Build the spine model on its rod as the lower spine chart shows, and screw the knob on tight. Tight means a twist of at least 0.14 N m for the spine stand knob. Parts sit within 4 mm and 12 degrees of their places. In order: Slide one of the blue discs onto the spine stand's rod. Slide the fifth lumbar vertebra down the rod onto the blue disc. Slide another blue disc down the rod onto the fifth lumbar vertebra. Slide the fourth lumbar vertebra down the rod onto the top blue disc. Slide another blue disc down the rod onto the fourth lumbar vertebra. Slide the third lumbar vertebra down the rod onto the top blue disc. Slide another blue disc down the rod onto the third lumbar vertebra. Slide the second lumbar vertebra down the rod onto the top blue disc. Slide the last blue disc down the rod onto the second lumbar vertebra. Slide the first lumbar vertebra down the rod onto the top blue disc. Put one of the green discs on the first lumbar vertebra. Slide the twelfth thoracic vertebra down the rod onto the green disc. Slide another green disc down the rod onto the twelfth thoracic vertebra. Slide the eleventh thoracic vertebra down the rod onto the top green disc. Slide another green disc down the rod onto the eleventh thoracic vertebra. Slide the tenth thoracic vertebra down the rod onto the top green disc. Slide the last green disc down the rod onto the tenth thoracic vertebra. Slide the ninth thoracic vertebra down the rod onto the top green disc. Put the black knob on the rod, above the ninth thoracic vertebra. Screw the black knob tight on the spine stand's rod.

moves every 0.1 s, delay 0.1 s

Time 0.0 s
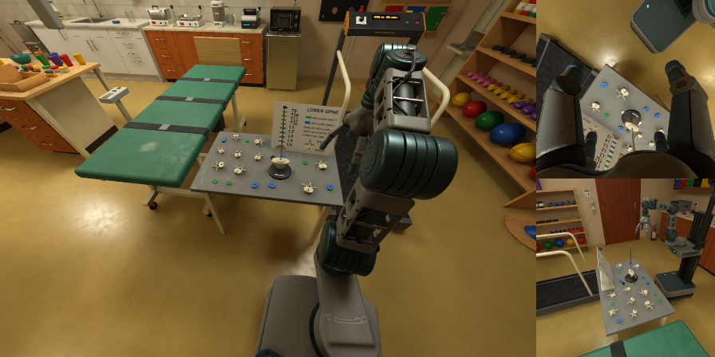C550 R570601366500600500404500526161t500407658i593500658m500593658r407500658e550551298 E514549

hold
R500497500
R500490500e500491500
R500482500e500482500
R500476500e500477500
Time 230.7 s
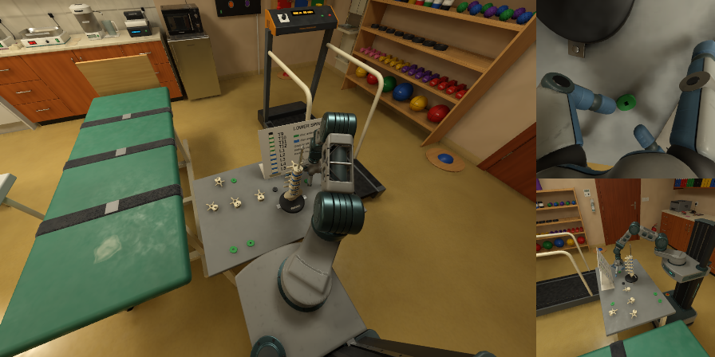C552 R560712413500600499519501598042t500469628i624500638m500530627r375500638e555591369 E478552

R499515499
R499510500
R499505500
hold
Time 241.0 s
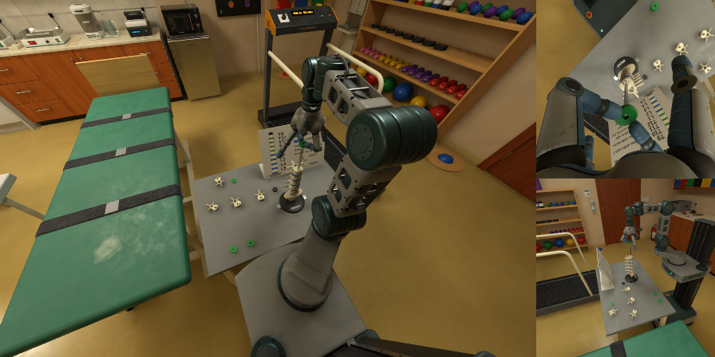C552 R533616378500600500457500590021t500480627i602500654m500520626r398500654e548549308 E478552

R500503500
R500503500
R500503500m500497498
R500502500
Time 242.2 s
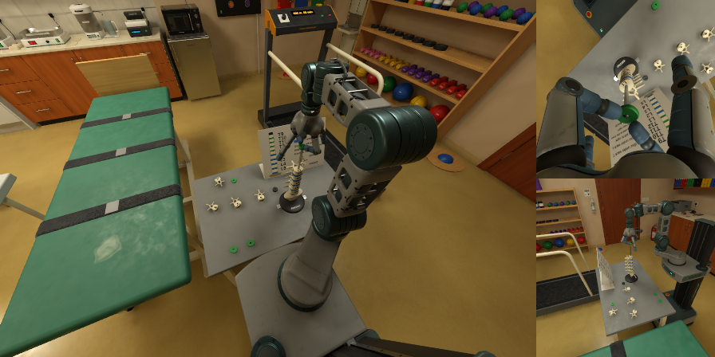C552 R533619378500600500457500590021t500480627i602500654m500519626r398500654e548549308 E478552

hold
R500500501
R499501501
R499502500
hold
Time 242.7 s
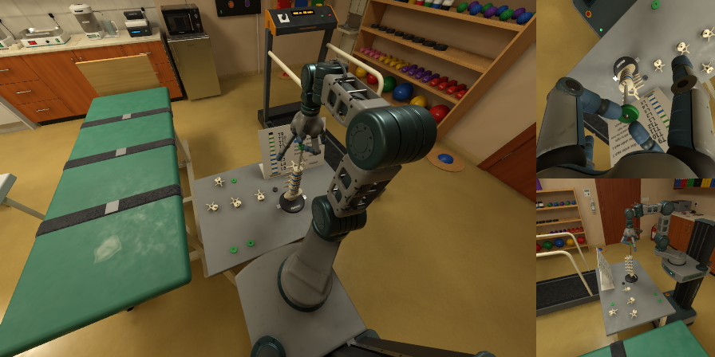C552 R533620378500600500457500590021t500480627i602500654m500519626r398500654e548549308 E478552

R500501500
R500502500
hold
R499502499
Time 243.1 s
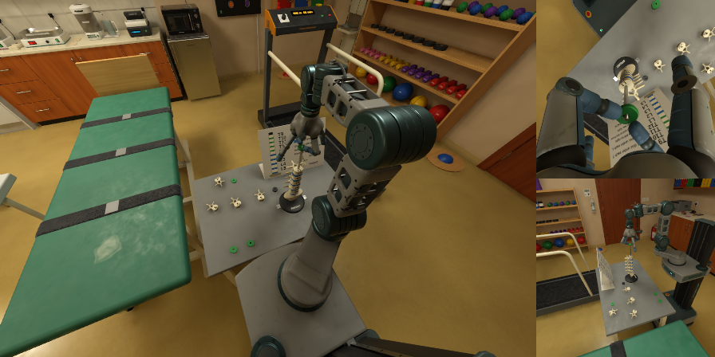C552 R533620378500600500457500590021t500480627i602500654m500519626r398500654e548549308 E478552

hold
R499501500
R499501500
R500502500
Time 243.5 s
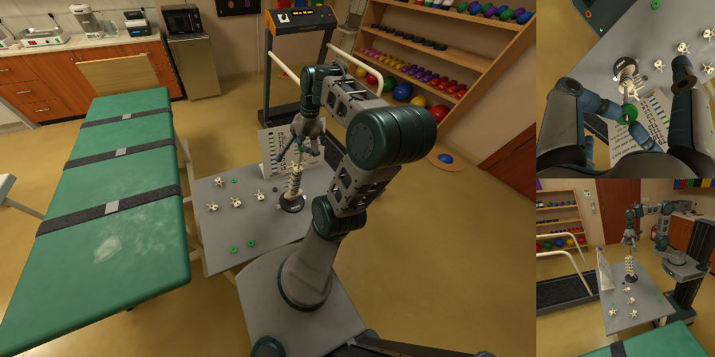C552 R533621378500600500457500590021t500480627i602500654m500519626r398500654e548549308 E478552

R500502500
R500502500
R500502500
R500502500
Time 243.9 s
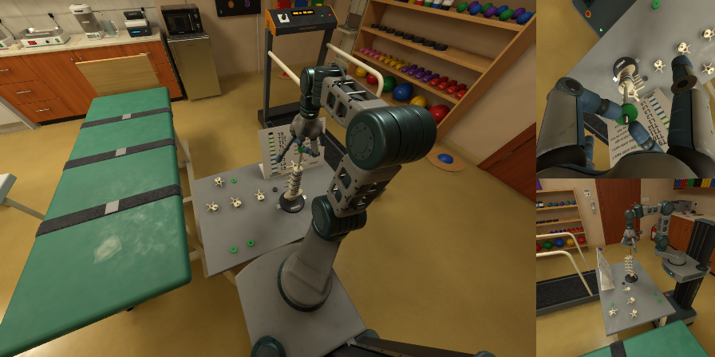C552 R533622378500600500457500590021t500480627i602500654m500519626r398500654e548549308 E478552

R500502500
hold
R501501500
R501501500
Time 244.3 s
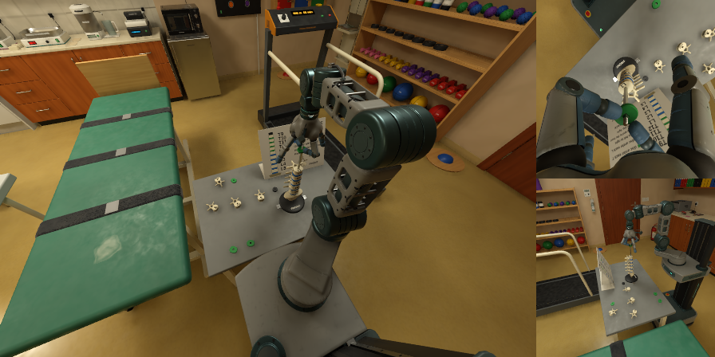C552 R533622378500600500456500590021t500480627i602500654m500519626r398500654e548549308 E478552

R500502500
R500502500
hold
hold
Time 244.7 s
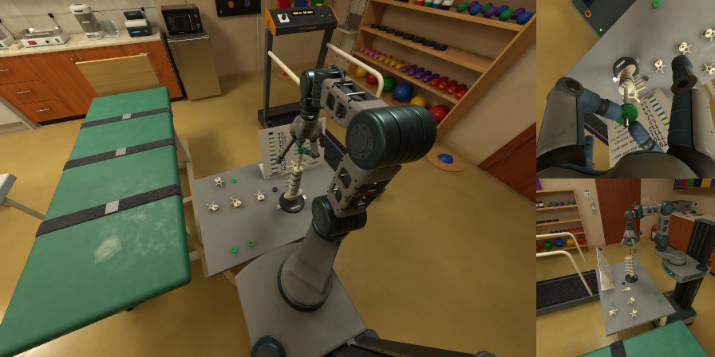C552 R533623378500600500457500590021t500480627i602500654m500519626r398500654e548549308 E478552

hold
R500501500
R500503500
R500506500
R500508500
R500510500t500502499m500498499
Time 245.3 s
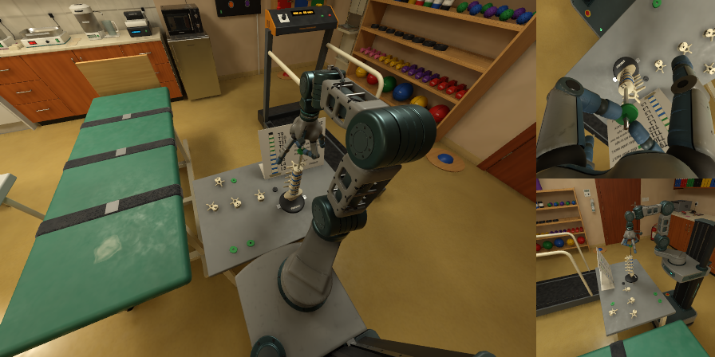C552 R533625378500600500457500590021t500480627i602500654m500519626r398500654e548549309 E478552

R500511500
R500511500
R500510500
R500510500
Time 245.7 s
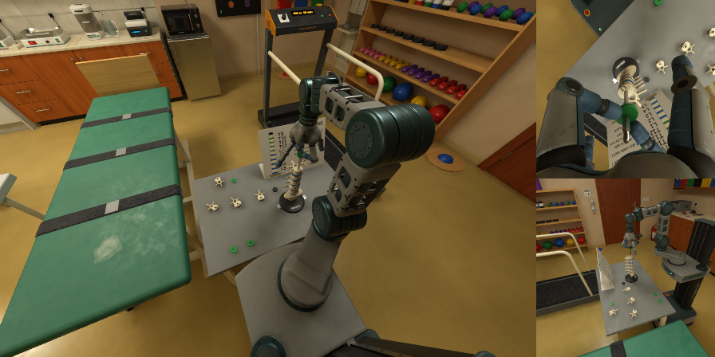C552 R533629378500600500457500590021t500480627i602500654m500519627r398500654e548549310 E478552

R500509500
R500506500
R500503501
hold
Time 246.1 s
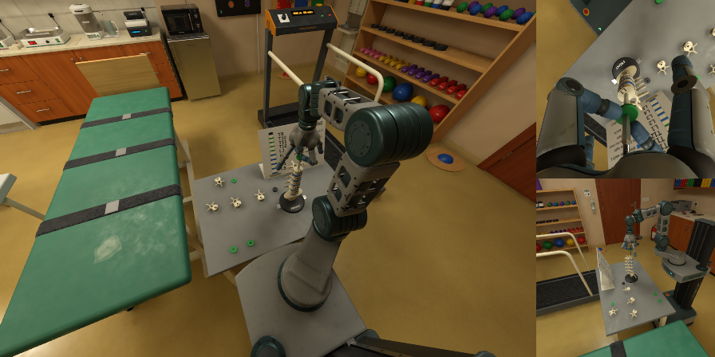C552 R533632378500600500457501590021t500480627i602500654m500519627r398500654e547549310 E478552

hold
Rt500502499i501500499m500498499
Rt500495510i504500497m500505510r496500498
Rt500475527i511500493m500527528r489500493
Rt500449531i514500490m500557532r486500491
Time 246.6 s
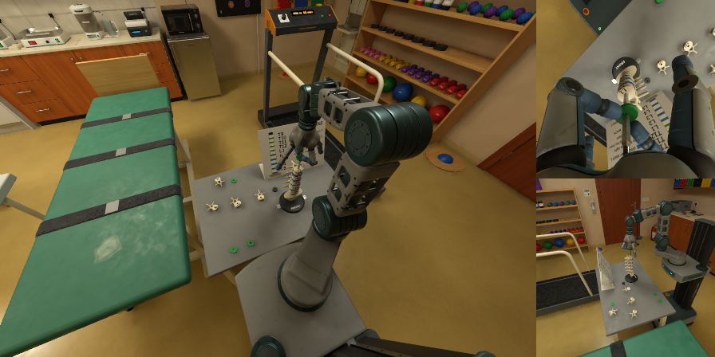C552 R533633379500600500457500590025t500478633i604500652m500521632r397500653e547549310 E478552

Rt500439519i514500490m500567520r486500490
Rt500451504i511500491r488500491
Ri507500495r491500493
Ri505500496m500511498r494500495
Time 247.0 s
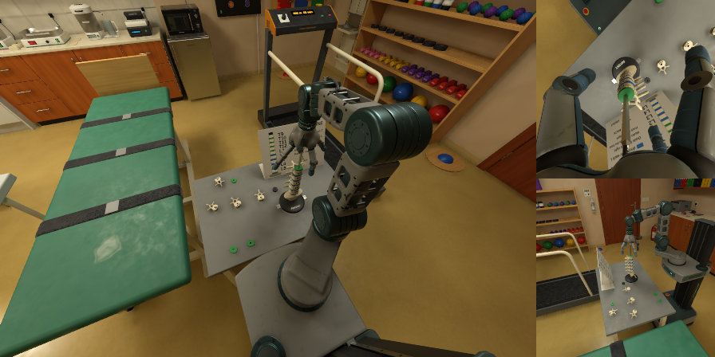C552 R533633378500600500457500590157t500412659i620500641m500587659r381500642e547549310 E478552

hold
Rt500506500m500495500
R500495499t500512500i501500499m500488500
R500488499t500511500
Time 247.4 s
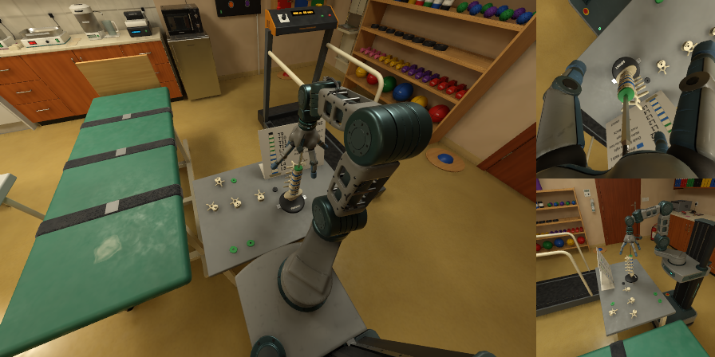C552 R533632378500600500457500590161t500410658i624500638m500590658r376500638e547549310 E478552

R499478500t500511499m500490499
R499470500t500511499m500490499
R498461500t500511500m500490500
R497456500500499500500t500512500m500489500
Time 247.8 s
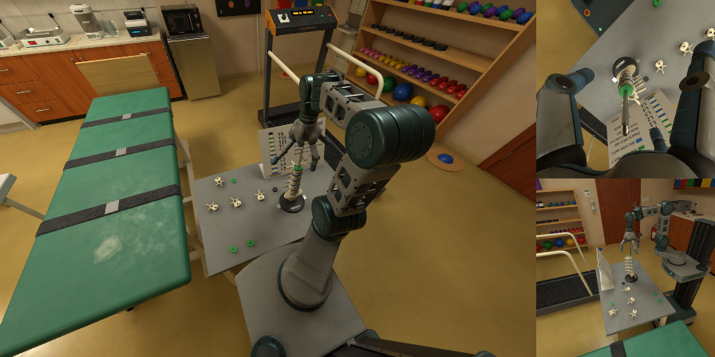C552 R533622378500600500457500590132t500426657i624500638m500576658r376500638e547549308 E478552

R493453500500493500500t500513500m500488500
R488454500500486500500t500512500m500489500
R478461499500482500500t500512500m500489500
R467472497499481500500t500512500m500489500
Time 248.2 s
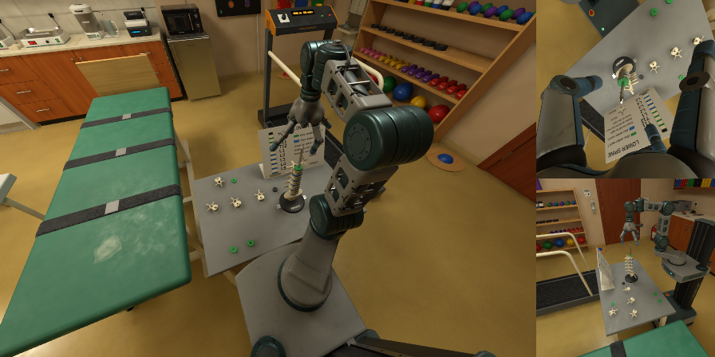C552 R529603378500600501445499584104t500441657i624500638m500563658r376500638e545549309 E478552

R458487496499481500500t500512500m500489500
R453501496499481500500t500511500m500488500
R453512497500481500500t500505500m500488500
R455518497500481500500t500501500m500498500e490501511
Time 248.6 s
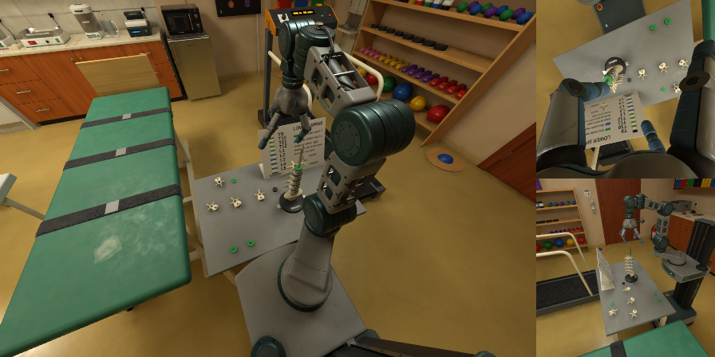C552 R511599377500600500424500565076t500455657i624500638m500550658r376500638e540549313 E478552

R457523497500481500500t500505499i498500502m500494499r502500501
R459526497500481500500t500502500i500500499r500500499
R460528497500481500500t500503500i499500500m500494499r501500501
R462529496500481500500t500499500i501500499m500498500r499500499
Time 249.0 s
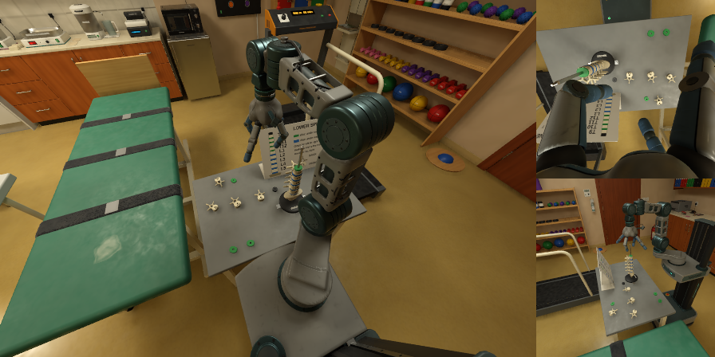C552 R494609376501600499409501542067t500458657i623500639m500544657r377500639e534550318 E478552

R466531496501481501500t500499500
R468534497501481501500
R471537497500481501500
R473540498500481501500
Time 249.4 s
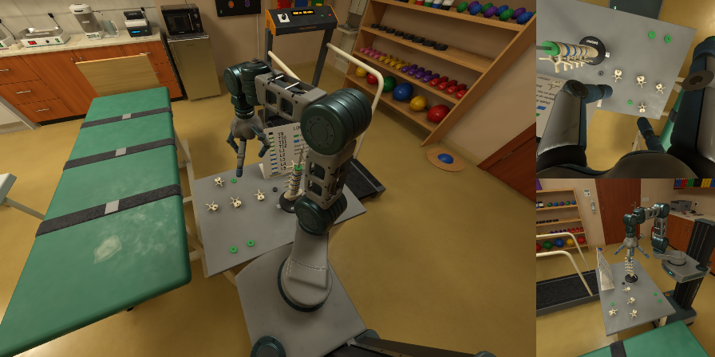C552 R479622375501600500401501515067t500458657i624500638m500543657r376500638e527551323 E478552

R476543498500481501500
R478544498500481501500
R480545498500481501500
R482545499501482501500
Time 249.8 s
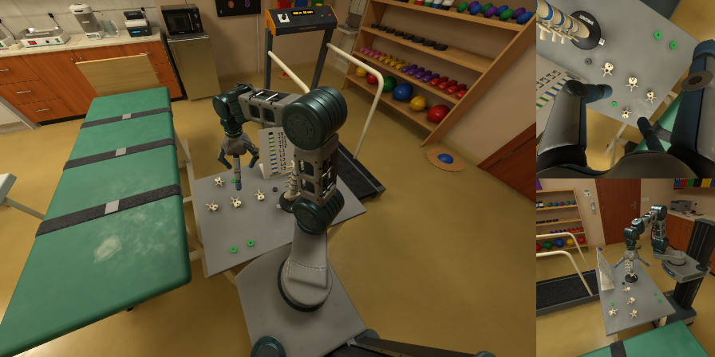C552 R469640374500600499401500487067t500458657i624500638m500543657r376500638e518553329 E478552

R485547499501482500500
R488548500500481500500
R490549500500481501500
R491548500500482501500
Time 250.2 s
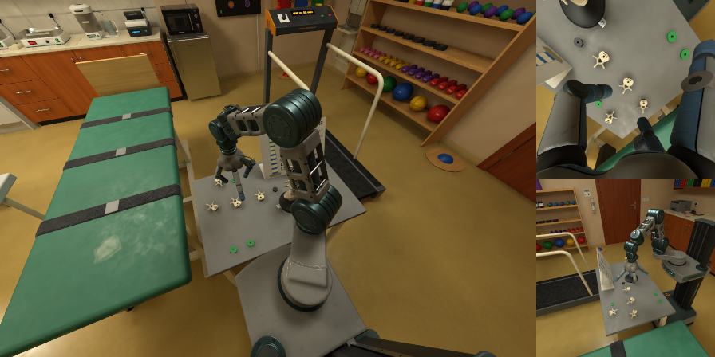C552 R463660374501600499408501461067t500458657i624500638m500543657r376500638e508558335 E478552

R493547498501482501500
R494547498501482501500e482521514
R496547499500485501500
R497547500500490501500
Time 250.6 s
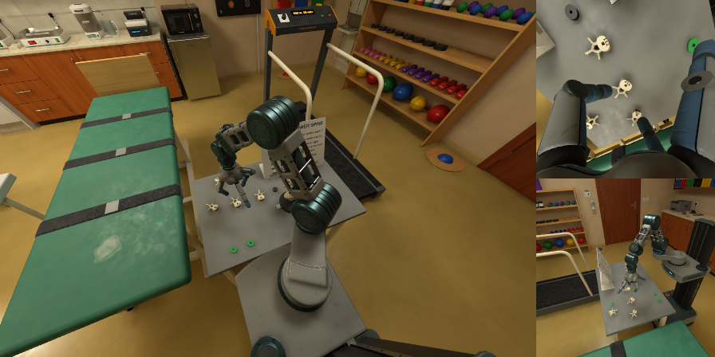C552 R460681373501600500422500438067t500458657i624500638m500543657r376500638e500567342 E478552

R498542501
R499533501
R501520501
R501512500
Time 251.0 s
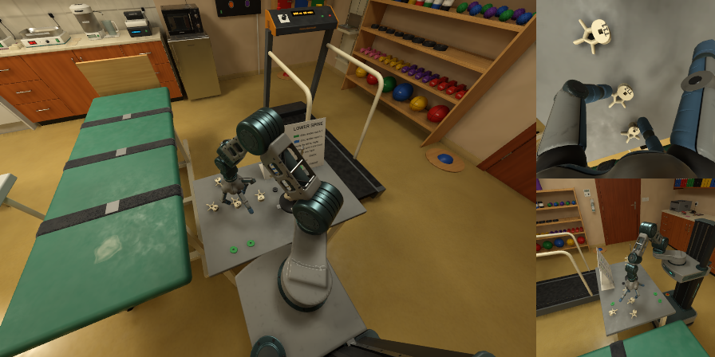C552 R459697373500600499426500433067t500458657i624500638m500543657r376500638e493575346 E478552

hold
hold
R500500500
hold
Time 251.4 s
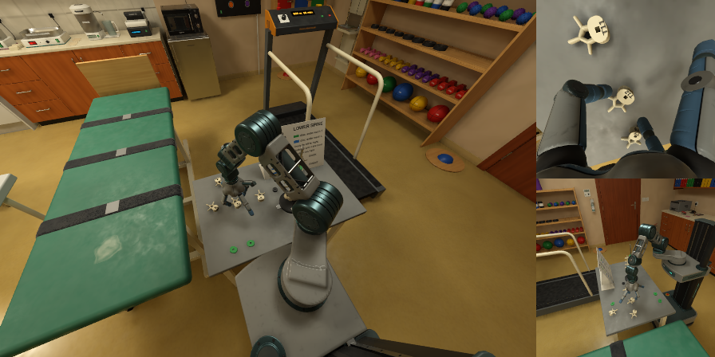C552 R459699373500600500425500433067t500458657i624500638m500543657r376500638e493576347 E478552

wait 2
R500502500500499500500
R500506500
R500511500
R499515499
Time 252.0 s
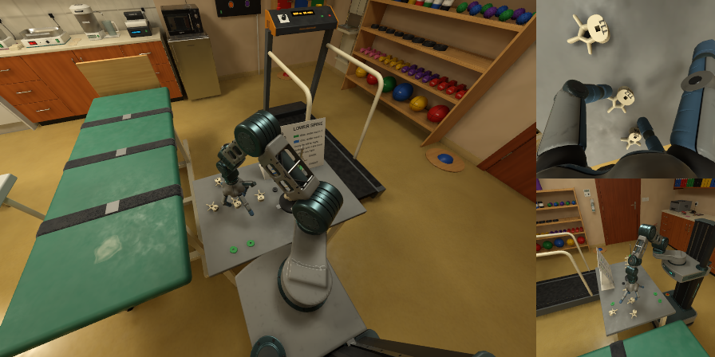C552 R459702373500600500426500433067t500458657i624500638m500543657r376500638e492578348 E478552

R499518499
R499519499500499500500
R500517500
R500515500
